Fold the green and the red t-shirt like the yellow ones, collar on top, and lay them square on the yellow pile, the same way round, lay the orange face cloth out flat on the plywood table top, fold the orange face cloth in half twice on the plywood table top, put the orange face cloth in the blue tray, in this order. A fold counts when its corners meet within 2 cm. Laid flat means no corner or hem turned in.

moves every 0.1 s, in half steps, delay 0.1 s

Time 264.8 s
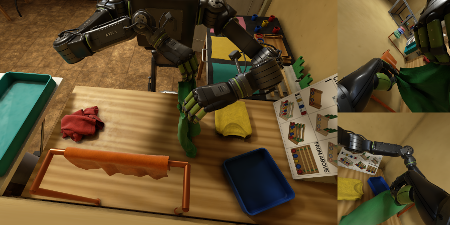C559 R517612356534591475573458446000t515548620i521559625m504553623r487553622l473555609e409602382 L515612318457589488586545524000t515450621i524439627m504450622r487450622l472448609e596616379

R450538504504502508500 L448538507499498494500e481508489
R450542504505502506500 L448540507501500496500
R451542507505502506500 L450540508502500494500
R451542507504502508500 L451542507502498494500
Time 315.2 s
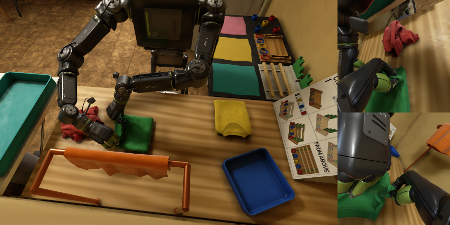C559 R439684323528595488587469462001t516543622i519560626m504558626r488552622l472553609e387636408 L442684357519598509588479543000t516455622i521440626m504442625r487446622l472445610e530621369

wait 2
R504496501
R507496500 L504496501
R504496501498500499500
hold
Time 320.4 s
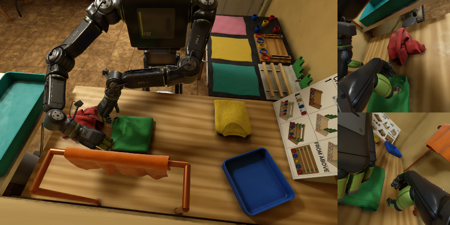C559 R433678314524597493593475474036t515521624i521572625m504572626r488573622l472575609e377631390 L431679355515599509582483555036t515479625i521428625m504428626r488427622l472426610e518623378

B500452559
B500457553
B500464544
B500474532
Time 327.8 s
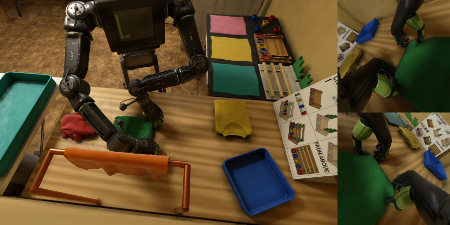C559 R475698318494600498594507532025t515529623i521568624m504570625r488568622l473570609e406634360 L479698354494600504425493565033t515477624i521429625m504428625r487431622l472429610e534634392

Rt501514496i500492498m500495499r500497500l500497500 Lt501489498i500505499m500503499l500502500
Rt501509498i500494499r500497500l500497500 L502502501t502480495i499510498m500506499r500501500
Rt500501500i500498500m500497500r500496500l500496500 L500504503t502475492i499513497m501507498
R499502502t500496502i500500501m500499501r500496500l500496500 Lt502482494m500506499r500502500l500502500
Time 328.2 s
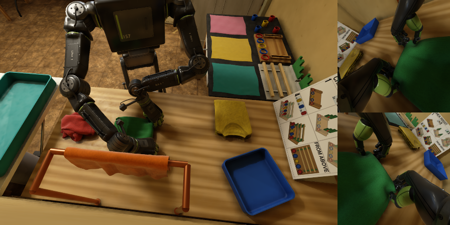C559 R475699318494600498594506532009t516540621i521562624m504565624r488564622l473567609e406634360 L479698354495600504425493565011t516461620i520437623m504433624r488433622l472431610e534634392

R499504502t500494502i500501501 Lt500494499i500505500r500504500l500504500
Rt500494503r500498500l500498500 Lt500503502i500502500r500504500
Rt499494502i500502501r500498500l500498500 L502502501t500505503i500501501m500501501r500504500l501504500
Rt499494502 L500504500t499506503r500504500l501503500
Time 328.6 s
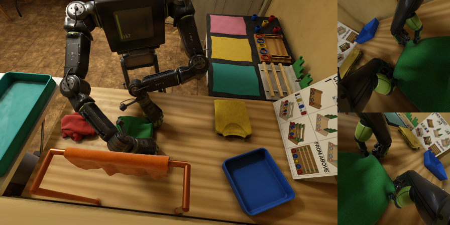C559 R476698318494600498594506532012t516536622i521562624m504564624r488561622l472563609e406634360 L479698354495600504425493565008t516459620i520437624m504436624r488437622l472435610e534634392

Rl500498500 Lt499507503i500500501
Ri500502501r500499500 Lt499507503l500502500
Rt500496501 L499506504t500507502r500501500
Ri500503501m500500501l500501500 L499504504t500507502i501500500
Rt500495502m500501501r500503500l500503500 Lt500508502i501499500m500499500r500497500l500498500
Rt500499501i500502501r500501500l500501500 Lt499506502i500501500r500501500l500501500
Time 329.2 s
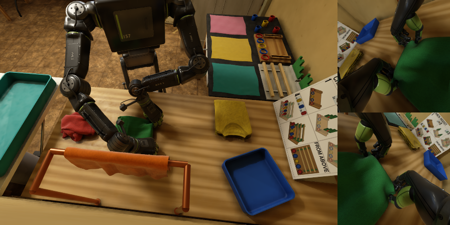C559 R476698318494600498594506532016t515532623i521562624m504564625r488560622l472563609e407634360 L479698354495600504425493565012t516463622i521437625m504436625r488440622l473438610e534634392

Rt501505499i500499500m500499500r500499500l500499500 Lt500501501i500503499m500501500r500501500
Rt501510497i500496499m500498499 Lt500495500i500505499m500502500
R496504502l500498500 Lt501494499i500505499m500503500
Rt501513496i500493498m500496499 Lt502487496i499509498m500504499
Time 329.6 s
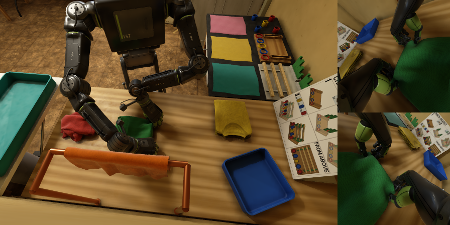C559 R476699318494600498594506532008t515538622i521561624m504563624r488559622l472562609e406634360 L479698354495600504425493565009t515462622i521439625m504437625r488441622l472439610e534634392

R496504502t502516494i499490497m500495499 Lt502483493i499512496m500506498r500501500l500501500
Rt503519492i499488496m500495499r500499500 Lt503479491i499514495m500507497r500502500
R499506502t503519491i499487496m500495498l500499500 Lt503480491i500514495m500507498l500502500
Rt503520491i499486495m500495498r500498500l500498500 Lt503480491i500515495r500502500
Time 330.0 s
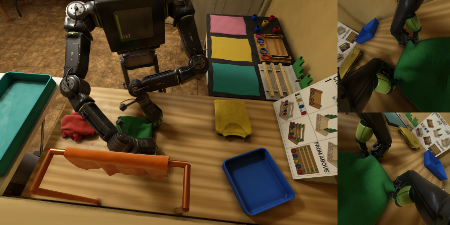C559 R476699318494600498594506532003t515542621i521559624m504560624r488558622l472561609e407634360 L479698354495600504425493565003t515458621i521440625m504440624r488442622l472440610e534634392

Rm500494498 Lm501506498l500502500
R497506500t504521490i499486495r500498500l500498500 L502506501t503480490i499516494m501507497r500502500
R497504500499500502500i500485495 Lt503479490i498517494r500502500l500502500
Rm501494498
Rr500499500l500499500 Lm500507497
Rt504522490m501493498r500499500 L500504503t503478490i500517493m500508497r500501500
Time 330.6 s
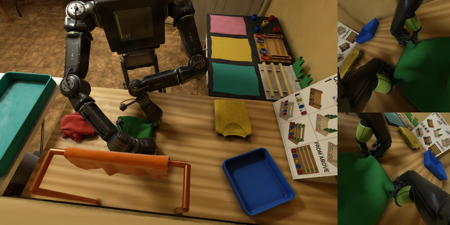C559 R476698318494600498594506532002t515542622i521559625m504559624r488556622l472558609e407634360 L479698354495600504425493565002t515457621i520440625m504441624r488445622l472443610e534634392

Ri499484494 Ll500501500
Rm500493497r500499500l500499500 Li499518493
Rt503523489r500499500 Lr500501500
Ri498483494l500499500
R496500502r500499500 L499500502t503478489m501508497
R493492503500500500500m500493497 L498492503l500501500
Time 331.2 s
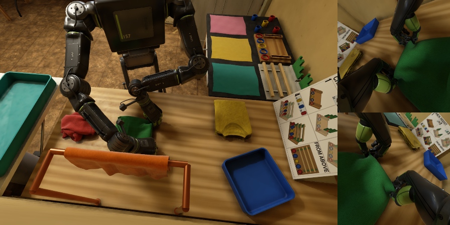C559 R476698318494600498594506532002t515542622i521559625m504559625r488555622l472556609e406634360 L479698354495600504425493565001t515457622i519440626m504441625r487446622l472444610e534634392

R490478500501500498500t504524489m500492497r500499500l501499500 L495480504498500499500
R488464503502500497500 L489468505498500496500t503477489r500501500
R487458505501500496500i500482493r500499500 L488462506496500495500i501519493
R487460505501500496500t504524488l500499500 L489462505
